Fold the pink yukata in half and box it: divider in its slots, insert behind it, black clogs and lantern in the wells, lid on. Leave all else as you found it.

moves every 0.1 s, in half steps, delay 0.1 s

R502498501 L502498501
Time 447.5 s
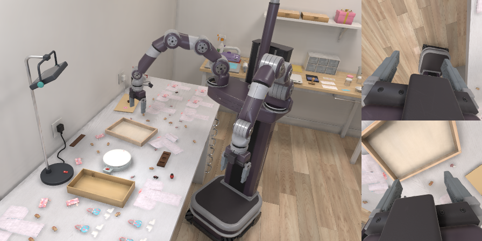C530 R451714636500600500428500569094e498604639 L571704487500600500428500569094e597594524

R502496497499500502500
R505494491498500503500
R506490483496500507500
R505486473495500509500
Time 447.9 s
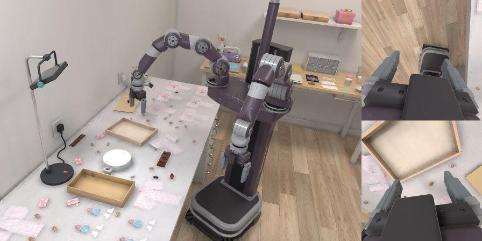C530 R451713635499600499428500569094e498604638 L571704487500600500428500569094e597594524

R505480461490500513500
R509478451488500516500
R510474445487500518500
R512470439486500519500
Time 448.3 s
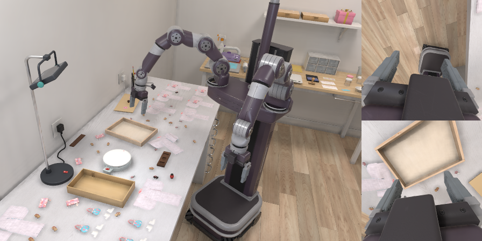C530 R452710626488599492428497569094e502599636 L571704487500600500428500569094e597594524

R510466431482500522500
R510464426481500524500
R511464425481498524500
R510460422482498526500
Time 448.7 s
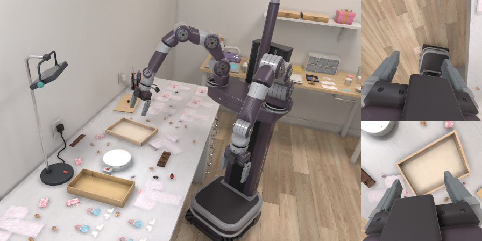C530 R454703611472594481429494570094e509593631 L571704487500600500428500569094e597594524

R511458420482500526500
R513458421480500525500
R513460421480498525500
R512462423480498525500
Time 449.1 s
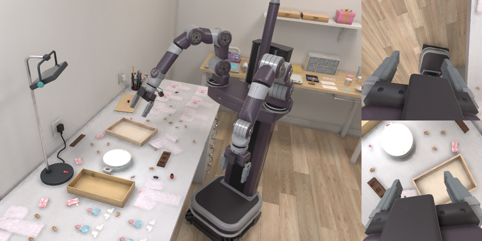C530 R456695594455584469431489571094e524594628 L571704486500600500428500569094e597594524

R511466436482500522500
R508474453486498515500e539528501
R507478462488498512500e518512497
R505482465491498511500e509502494
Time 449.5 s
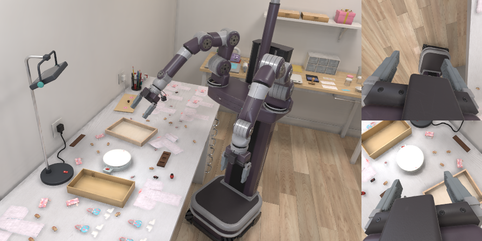C530 R458689581445573460432488572094e537602628 L571704487500600500428500569094e597594524

R506482466491500511500e508498491
R506480466491500511500e506498490
R504478467490498513500e505500491
R503482476492498509500e502502492
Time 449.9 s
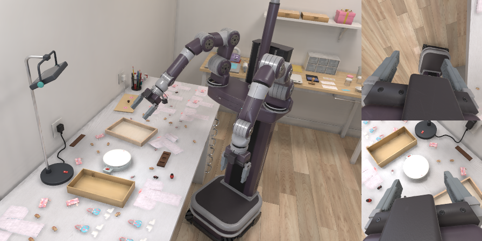C530 R459685574439566456433487573094e539602627 L571704486500600500428500569094e597594524

R502492489e500500496
Re499500497 L502498501
hold
hold
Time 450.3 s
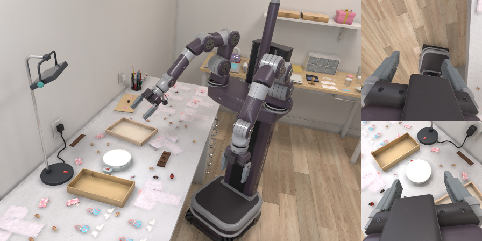C530 R459684571438563454433487573094e540602626 L571704486500600500428500569094e597594524

hold
hold
hold
R502496504
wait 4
R503502502501500498500
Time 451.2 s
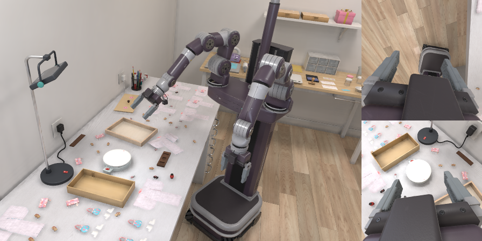C530 R459683571438563454433487573094e540601626 L571704486500600500428500569094e597594524

R510506504502500497500
R513512506504500493500
R518516509507500488500e493492493
R519520514511502486500e491490492 Le501500498
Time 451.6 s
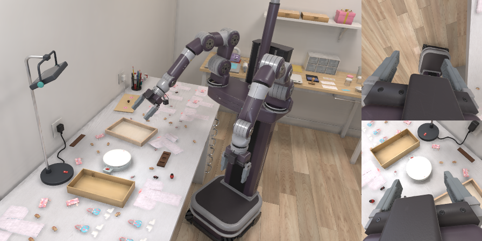C530 R461686572440567455432488572094e540601626 L571704486500600500428500569094e597594524

R520522521514504485500e489486491 Le502502501
R520526529518506483500e487484490 Le503504502
R518524537521508485500e486482489 Le503502502
R511518544522512490500e487482487 Le502502501
